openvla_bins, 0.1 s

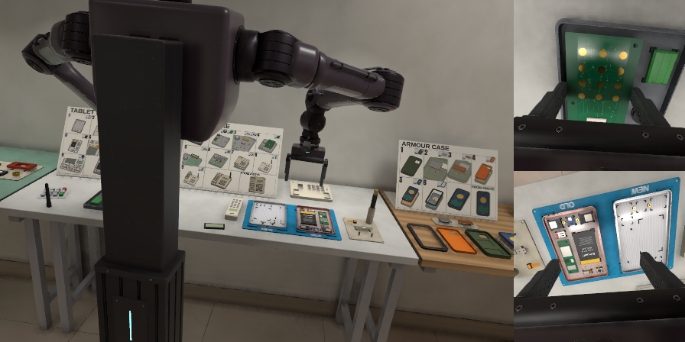R 164 30 1260, -9 93 34, -98 -15 14, 110. L -495 85 1338, -10 93 35, -99 -12 4, 87. Base. Camera 1400, 9 -93 -34

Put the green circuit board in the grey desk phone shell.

128 128 128 128 128 128 255 128 128 128 128 128 128 188 128 128 128
